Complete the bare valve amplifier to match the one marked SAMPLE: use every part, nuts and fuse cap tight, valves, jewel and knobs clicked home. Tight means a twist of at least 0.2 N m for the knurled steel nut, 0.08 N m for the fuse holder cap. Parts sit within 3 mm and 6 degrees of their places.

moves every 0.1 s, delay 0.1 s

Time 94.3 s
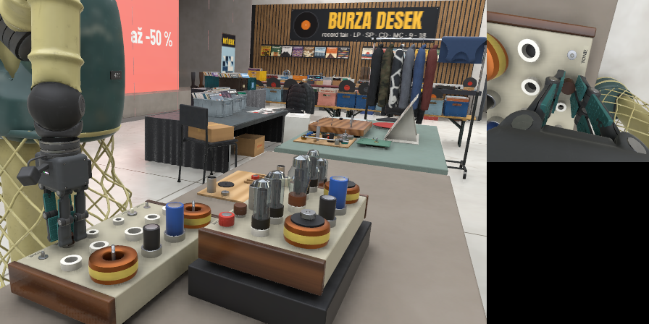C515 R421580414500600500425500566022e414406447

R499498500500545500500
R500499501500541500500
R500499500500534501500
R499499500500528501500
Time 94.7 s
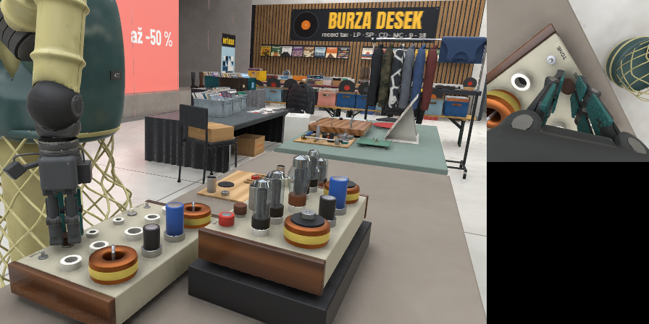C515 R421580414501600500481500598023e421407451

R499499500500524500500
R499499500499521500500
R499499500500518500500
R500499500500515501500
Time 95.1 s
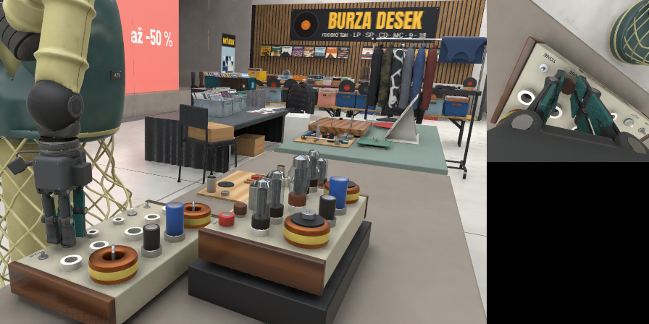C515 R421580414501600500517500599022e427409455

R500499500500510501500
hold
hold
R499499500499501500515
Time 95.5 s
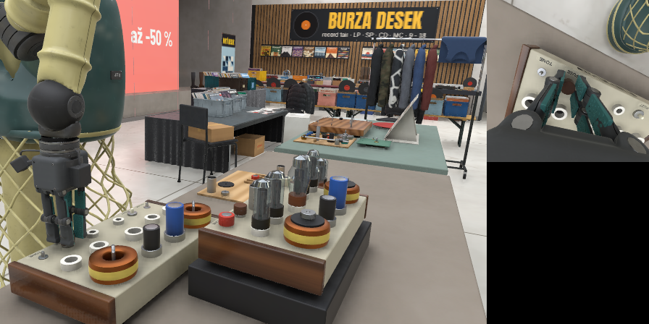C515 R421580414500600501530500595022e430410457

hold
hold
R500499501
hold
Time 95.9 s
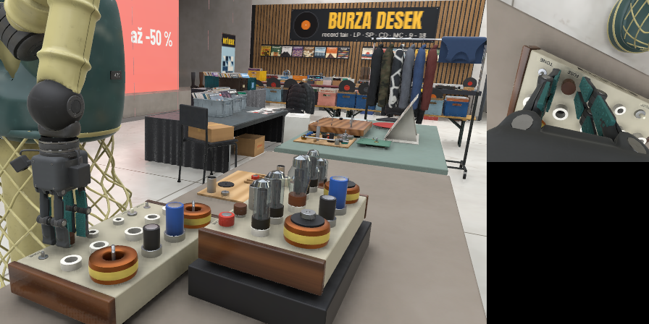C515 R421579413500600500531500595037e430410457

hold
hold
R500494501
R501487502500499500500
